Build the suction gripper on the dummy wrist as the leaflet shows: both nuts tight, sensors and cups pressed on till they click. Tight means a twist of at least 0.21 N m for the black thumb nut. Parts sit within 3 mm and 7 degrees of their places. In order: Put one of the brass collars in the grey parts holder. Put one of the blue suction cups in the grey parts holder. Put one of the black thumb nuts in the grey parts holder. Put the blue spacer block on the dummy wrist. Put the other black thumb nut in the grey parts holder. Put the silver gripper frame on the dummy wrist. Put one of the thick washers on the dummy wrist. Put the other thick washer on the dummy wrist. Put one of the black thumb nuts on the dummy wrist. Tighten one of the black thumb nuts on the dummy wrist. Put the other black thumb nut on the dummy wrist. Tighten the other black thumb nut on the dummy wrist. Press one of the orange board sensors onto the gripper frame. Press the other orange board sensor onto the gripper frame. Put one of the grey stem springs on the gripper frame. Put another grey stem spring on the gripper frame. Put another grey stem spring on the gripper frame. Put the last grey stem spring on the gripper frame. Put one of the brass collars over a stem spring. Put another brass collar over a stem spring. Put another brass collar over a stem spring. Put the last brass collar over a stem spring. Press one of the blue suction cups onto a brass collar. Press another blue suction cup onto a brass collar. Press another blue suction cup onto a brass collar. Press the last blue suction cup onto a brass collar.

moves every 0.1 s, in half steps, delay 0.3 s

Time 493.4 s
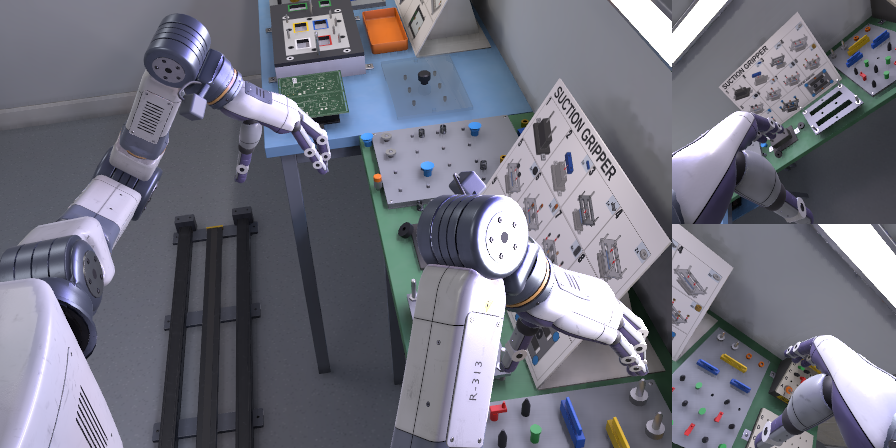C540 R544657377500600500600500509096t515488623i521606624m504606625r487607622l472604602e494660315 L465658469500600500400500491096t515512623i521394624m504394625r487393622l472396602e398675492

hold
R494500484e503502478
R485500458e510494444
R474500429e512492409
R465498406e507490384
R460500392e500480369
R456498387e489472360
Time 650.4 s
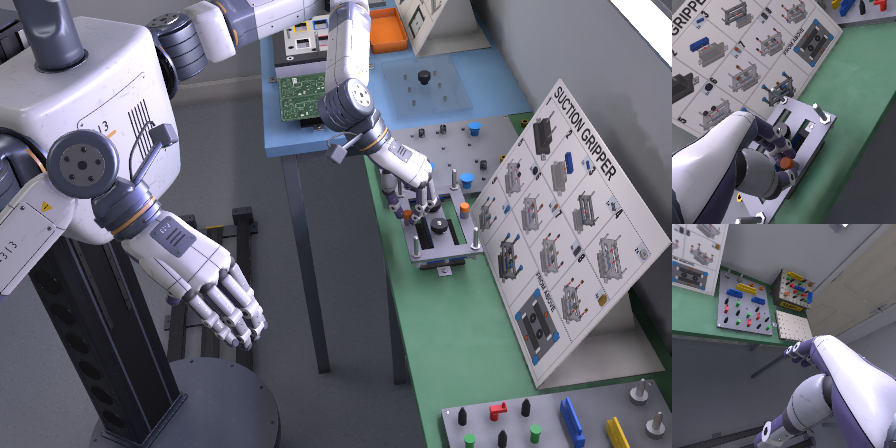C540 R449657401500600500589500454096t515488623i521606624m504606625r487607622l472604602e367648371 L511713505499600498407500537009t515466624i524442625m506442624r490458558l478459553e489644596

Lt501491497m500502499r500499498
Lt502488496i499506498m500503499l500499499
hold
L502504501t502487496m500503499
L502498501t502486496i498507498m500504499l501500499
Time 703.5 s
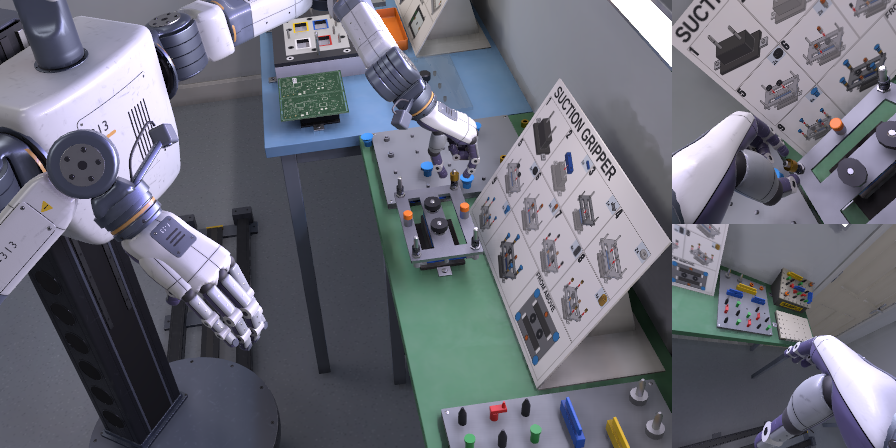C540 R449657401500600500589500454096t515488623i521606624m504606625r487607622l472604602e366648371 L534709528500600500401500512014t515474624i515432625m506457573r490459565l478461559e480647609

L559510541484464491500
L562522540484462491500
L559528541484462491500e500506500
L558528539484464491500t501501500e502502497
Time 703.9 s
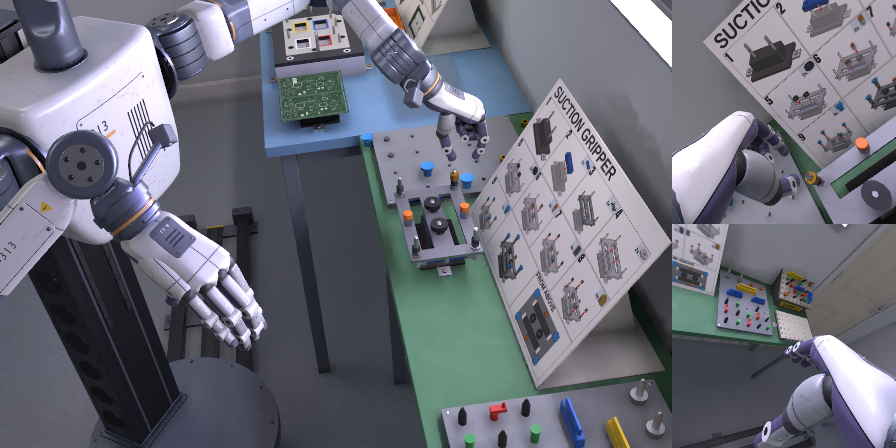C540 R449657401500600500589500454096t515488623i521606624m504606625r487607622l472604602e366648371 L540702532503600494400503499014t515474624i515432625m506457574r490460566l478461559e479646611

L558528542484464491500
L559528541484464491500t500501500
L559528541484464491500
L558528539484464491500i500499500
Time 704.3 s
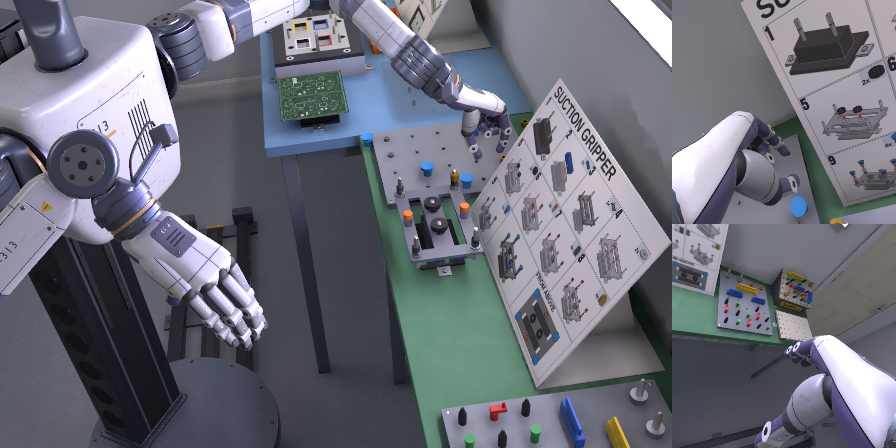C540 R449657401500600500589500454096t515488623i521606624m504606625r487607622l472604602e367648371 L552707540511598485404507473014t515474624i515432625m506457574r490460566l478461559e479648611

L559528541484462491500
L559528541482462490500
L559528541484464491500
L559528541484464491500
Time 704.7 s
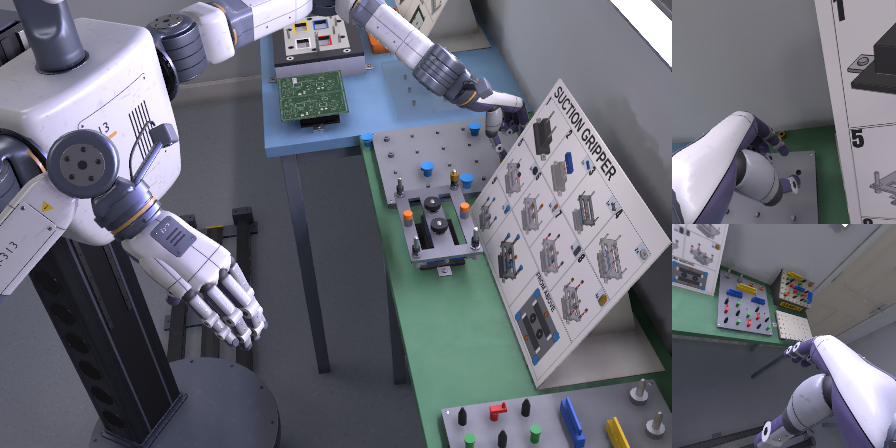C540 R449657401500600500589500454096t515488623i521606624m504606625r487607622l472604602e367648371 L564712548521595478414507449015t515475625i515432625m506457574r490460566l478461559e481650609

L557528537484464491500
L551530535487466491500
L543532529488472492500e520512467
L526528518492480494500e515506474
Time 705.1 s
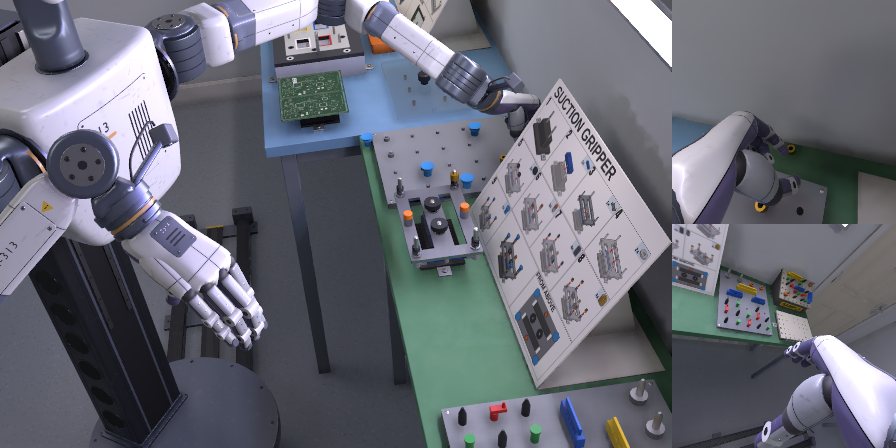C540 R449657401500600500589500454096t515488623i521606624m504606625r487607622l472604602e367648371 L577718556532591473430504429016t515475624i515431625m506457574r490460566l478461559e484654604

L513514509e506504487
hold
hold
hold
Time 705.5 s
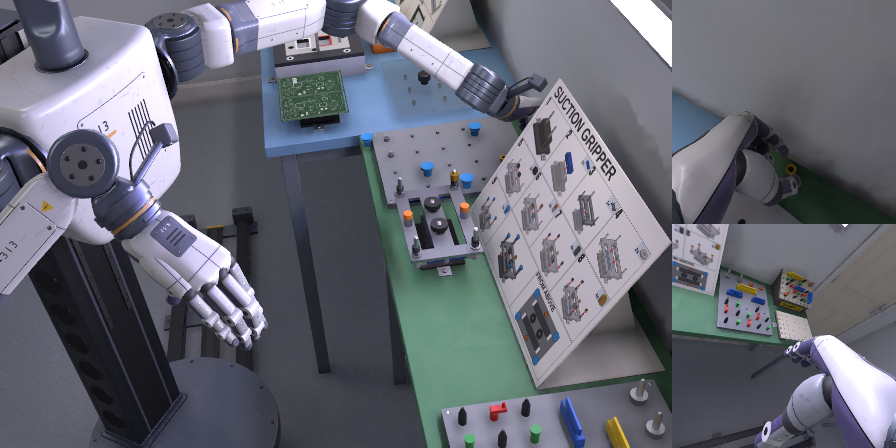C540 R449657401500600500589500454096t515488623i521606624m504606625r487607622l472604602e367648371 L586724561542587473446500416016t515475624i515431625m506457574r490460566l478461559e488656598

L500514500
L499528497
L499534497
L501528498
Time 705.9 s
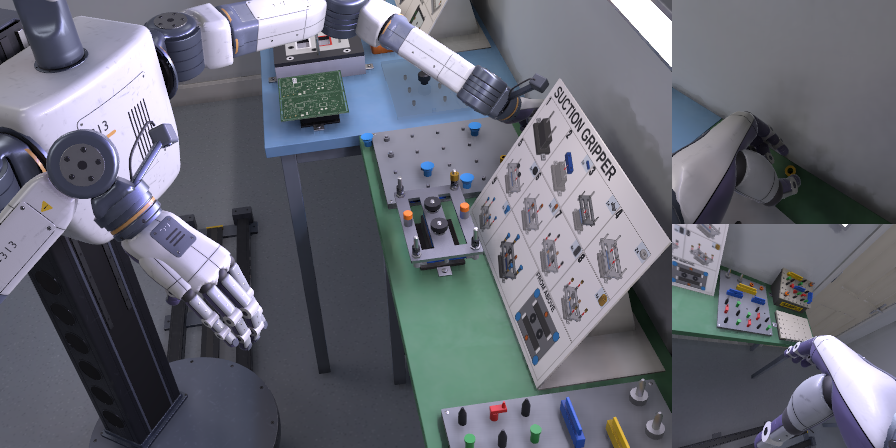C540 R449657401500600500589500454096t515488623i521606624m504606625r487607622l472604602e366648371 L587724562542587473447500415016t515475624i515431625m506457574r490460566l478461559e488657598

L500516500
hold
hold
Lt499495500i499504500
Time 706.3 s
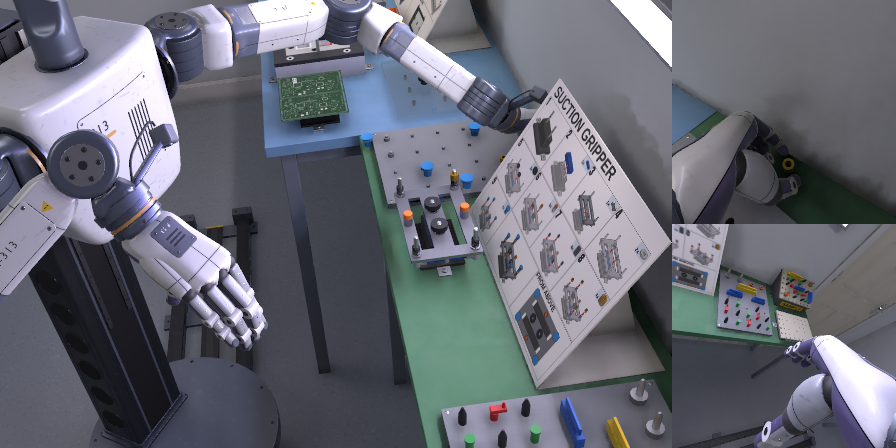C540 R449657401500600500589500454096t515488623i521606624m504606625r487607622l472604602e366648371 L587730561542587473447500415015t515475624i515431625m506457574r490460566l478461559e488659596

hold
Lt499495500i500505500
Lt499495500i500505500
Lt499495500i501505500
Lt499497499i500503499
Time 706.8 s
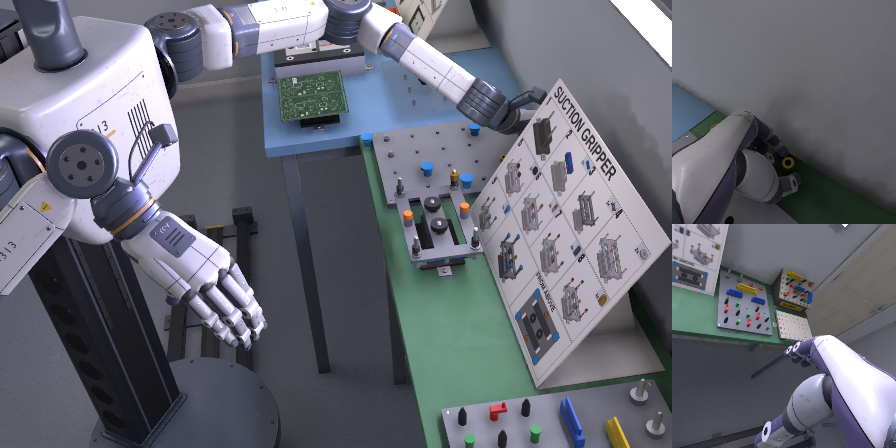C540 R449657401500600500589500454096t515488623i521606624m504606625r487607622l472604602e366648371 L586730561542586473447500415011t516472625i515434625m506457574r490460566l478461559e488660596

Lt499492498i501507498m500500499r500499499l501500499
L501498503t500488496i502511496m500500497r500500497l501500497
L502492501t500492498i501507498
L502484501t500494499i501506499m500500497r500500497l501500497
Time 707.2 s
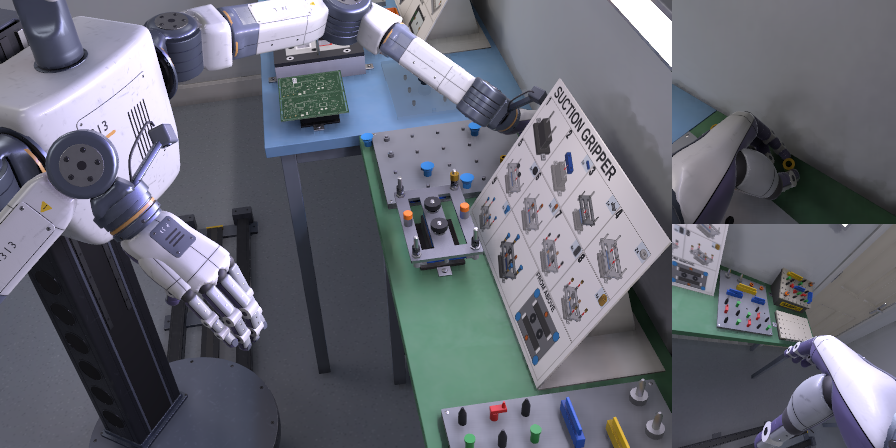C540 R449657401500600500589500454096t515488623i521606624m504606625r487607622l472604602e366648371 L586730561542587473447500415005t516468625i516439625m506457574r490460566l478461559e488660596

L501478498t500496499i500504499m500500497r500500497l500500498
L498482499t501496499m500500497l500499498
Li500504499m500500497r500499498
Lt501496499i500503499l500499499
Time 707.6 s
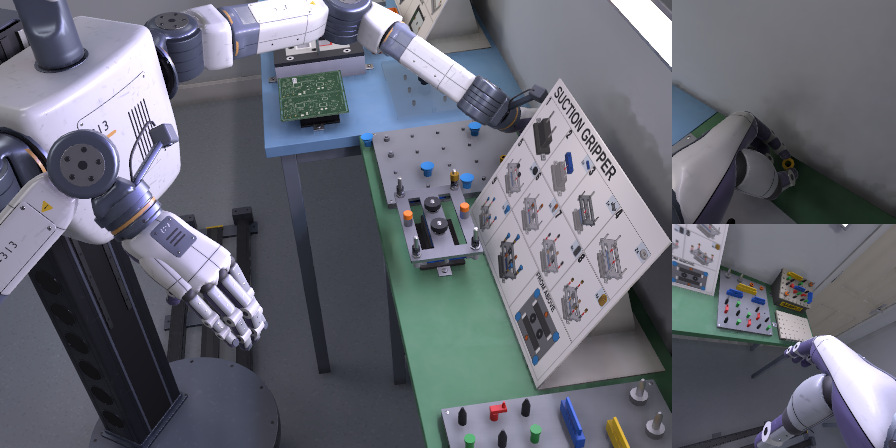C540 R449657401500600500589500454096t515488623i521606624m504606625r487607622l472604602e366648371 L587729561542587473447500415002t515466624i516440625m506457571r490460563l479461556e488659597

hold
hold
L481488492500510500500m500500501l500500501
L459476482500520500500
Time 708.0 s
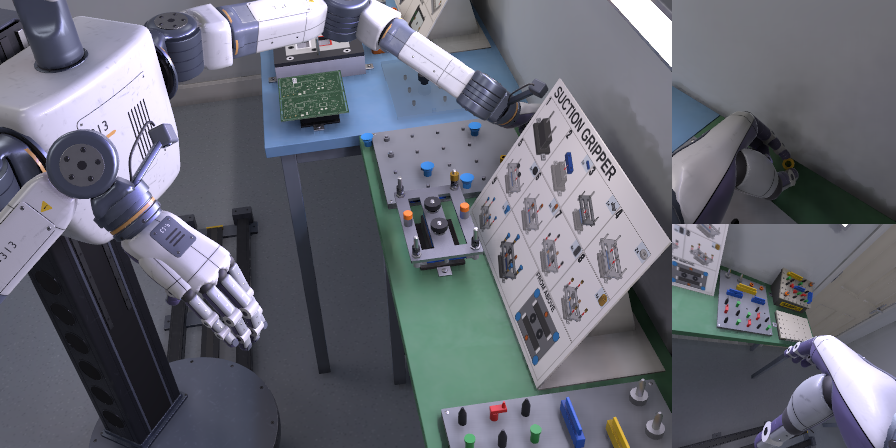C540 R449657401500600500589500454096t515488623i521606624m504606625r487607622l472604602e366648371 L586727561542587473447500415003t515466624i516440625m506457567r490459560l479460554e488658597

L436468473500530500500
L420472467500538500500
L416474464500542500500i501505499l501500500
L413474460500542500500t502494498i501506498m500499499r500499499l501500499
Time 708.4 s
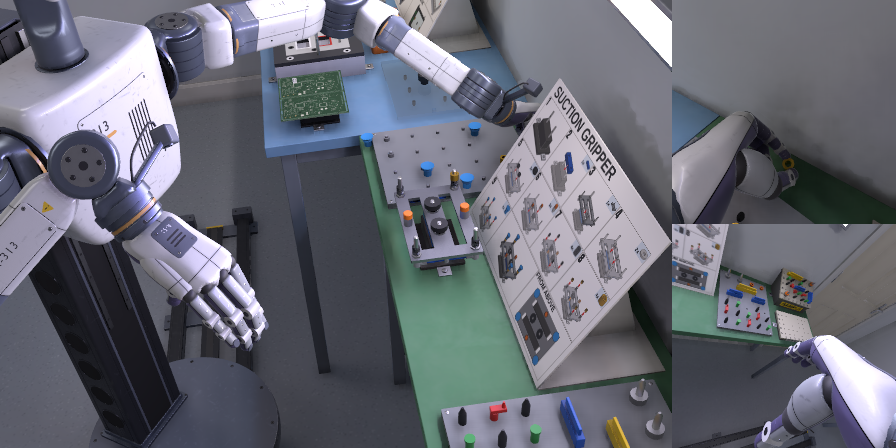C540 R450657401500600500589500454096t515488623i521606624m504606625r487607622l472604602e366648371 L583725560541587471442500419003t515466624i516439625m506457568r490459560l478460555e486657601

L413472460499542502500t502493498i501507498m500499498r500499498l500499498
L415472461499542502500i501507498m500500497
L415472461499542502500t501491497i501509497m500500497r500499498l500499498
L413474460500542500500t501490497i502510497r499499498
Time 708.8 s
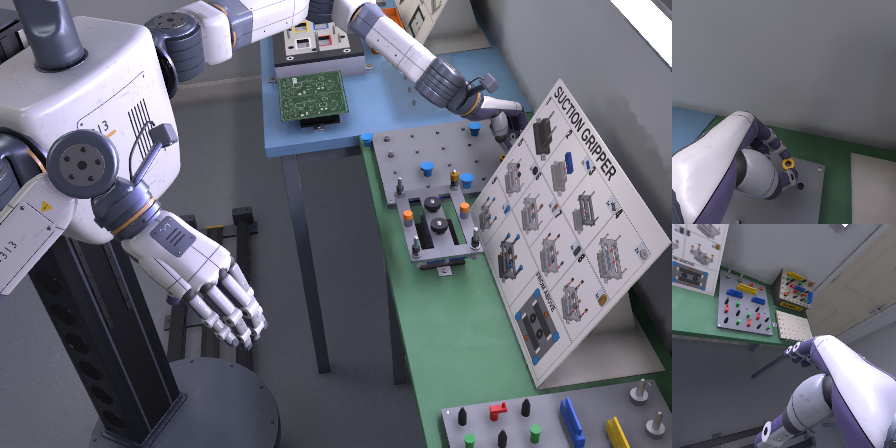C540 R449657401500600500589500454096t515488623i521606624m504606625r487607622l472604602e366648371 L566719552532587462422501437003t516466624i516440625m506456568r490459560l479460555e477654613

L415474461500542500500m500499498l500500498
L415474461499542502500l500500499
L416472460499542502500i501510497r500499499
L416474460499542502500
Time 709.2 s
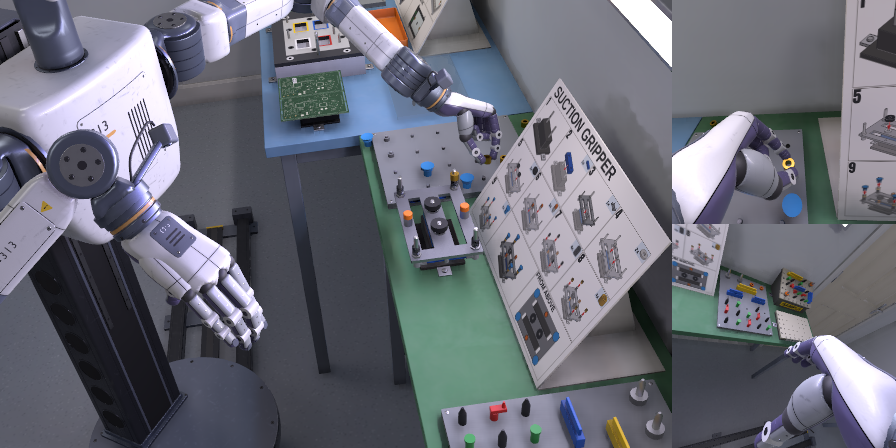C540 R449657401500600500589500454096t515488623i521606624m504606625r487607622l472604602e366648371 L549714544520587455408501461002t516465624i516440625m507456564r490458557l478459552e468653622

L416474460499542502500
L416474460499542502500
L418474461500540500500t501492497i501508497
L424478465500538500500t501492498
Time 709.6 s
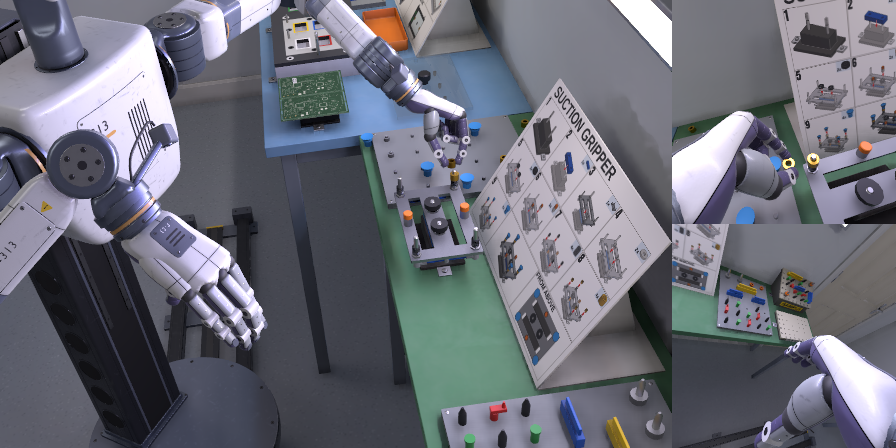C540 R449657401500600500589500454096t515488623i521606624m504606625r487607622l472604602e366648371 L531708537506587451401500489003t516465624i516440625m507455563r490457556l478459551e460651627

L443492473499530502500t501494498i501507498
L465506484499518502500t501491498i501509498
L484512491499508502500t501491498i501508498
L495506497t501495499i501505499
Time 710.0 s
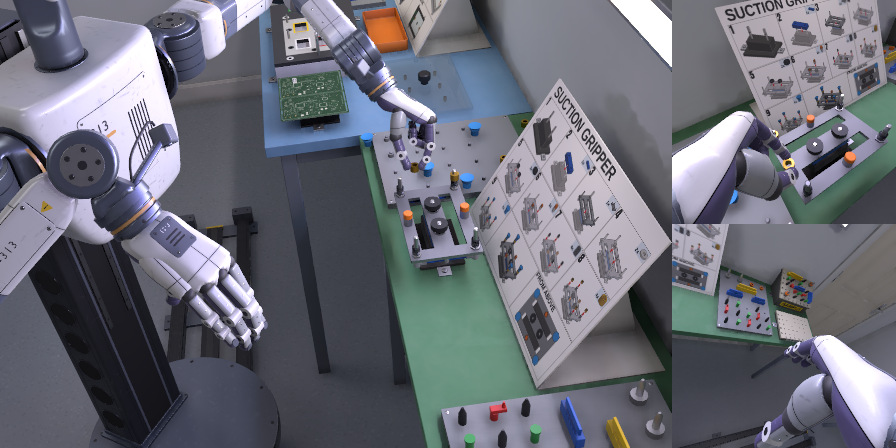C540 R449657401500600500589500454096t515488623i521606624m504606625r487607622l472604602e366648371 L514703529492587451401501517003t516466624i516440625m507455563r490457556l478459551e456651630

Lt500497499i500503499m500500502r500501501l501500501
Lm500501503r500501503l501501502
Lt500497499m500501503r500501503l501501503
L500502500m500501503
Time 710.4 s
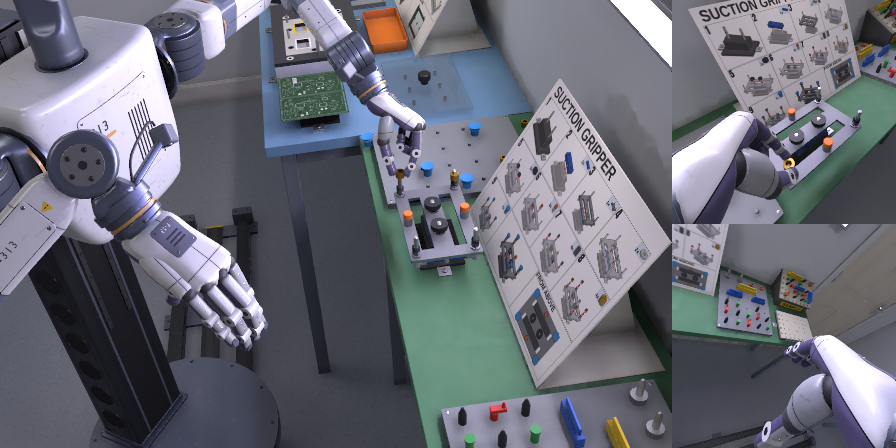C540 R449657401500600500589500454096t515488623i521606624m504606625r487607622l472604602e366648371 L509704527488587452403500525003t516466624i516440625m507455563r490457556l478459551e455651630

L500510500r500501501
L498516499
L501520498
L500520500
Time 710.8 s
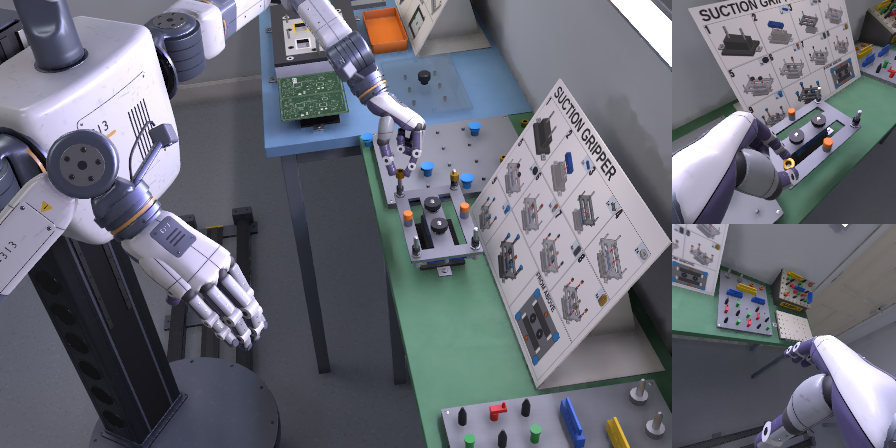C540 R449657401500600500589500454096t515488623i521606624m504606625r487607622l472604602e366648371 L509704527488587452403500525003t516466624i515439625m507456566r490458559l479460554e455651630

L500520500
L500514500t500498500i500502500
Lt500499500i500499500
L500502500t500502500i500498500
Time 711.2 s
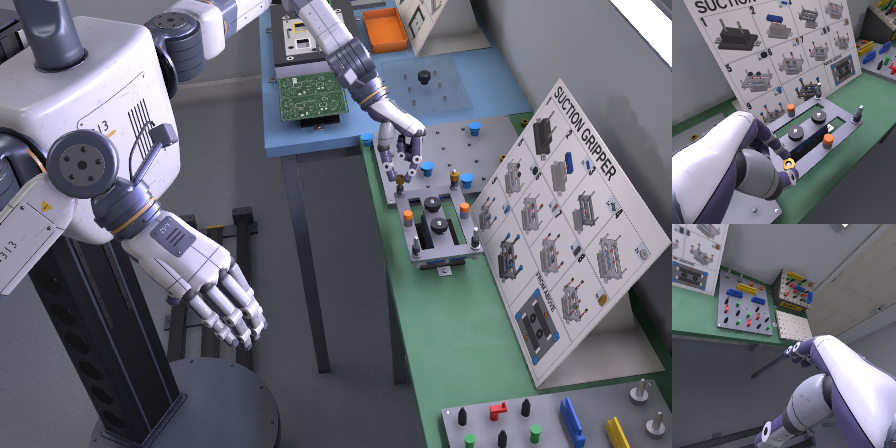C540 R449657401500600500589500454096t515488623i521606624m504606625r487607622l472604602e366648371 L509708527488587452403500525003t516466624i516440625m507457567r490459560l479460554e456651630

Lt500504500i499496500
Lt500506500i500494500m500500502r500500502l500500501
Lr500501503l500500502
Lt499503500i500497500m500500502r500502503
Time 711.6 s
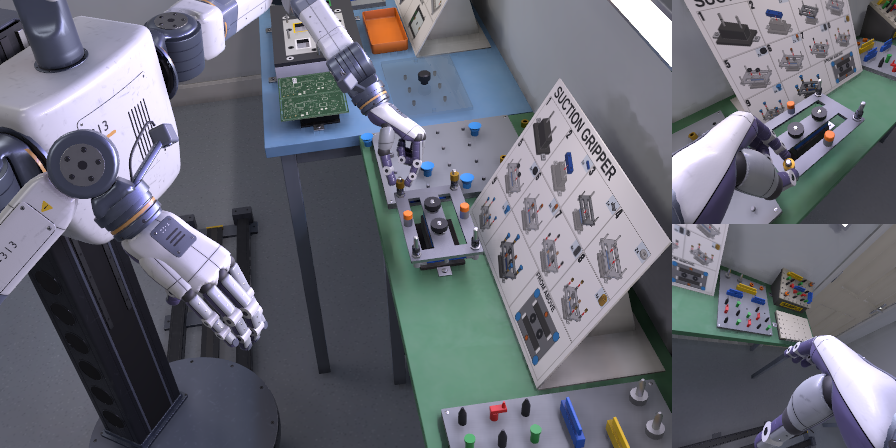C540 R449657401500600500589500454096t515488623i521606624m504606625r487607622l472604602e366648371 L509710527488587452403500525005t516467625i516439625m507456568r490459560l479460554e456651630

Lm500500502r500501503l500500502
Lm500500502
Lm499500502r500500502l500500502
Lm499500502r500500502
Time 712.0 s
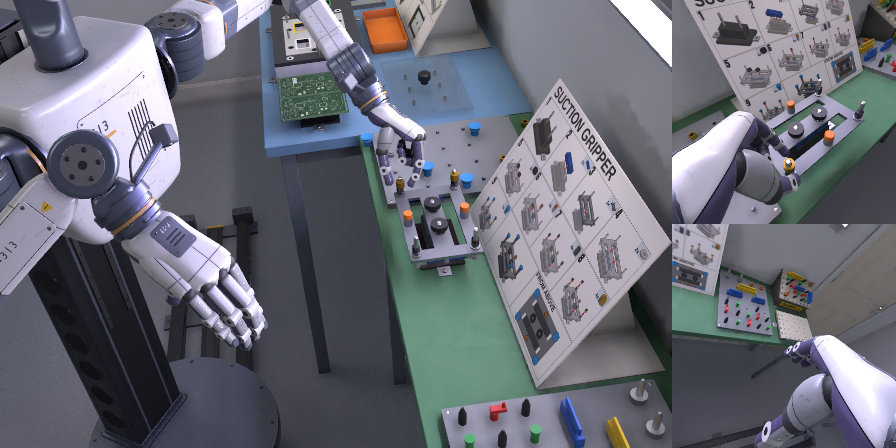C540 R449657401500600500589500454096t515488623i521606624m504606625r487607622l472604602e366648371 L509710527488587452403500525013t516473625i515433626m507456570r490460563l478460556e456651630

Lm500500502
Lm500500502l500501501
L502496501
L509480508502496501500
L518464520504490501500l501501501
L541476543506480502500
L561500563508472503500
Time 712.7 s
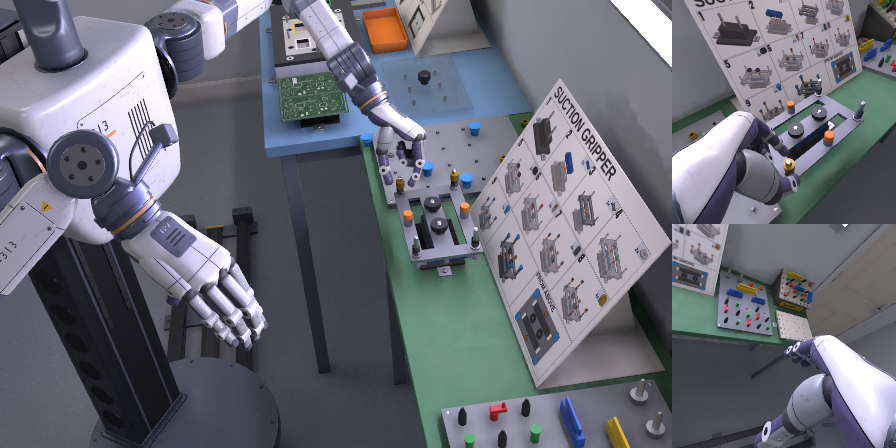C540 R449657401500600500589500454096t515488623i521606624m504606625r487607622l472604602e366648371 L509709527488587452403500524014t515473625i515433626m506457574r490460566l478461559e456651630

L577518579512464503500
L580522581512462503500t500501500
L582522582512462503500
L580522581512462503500i500499500
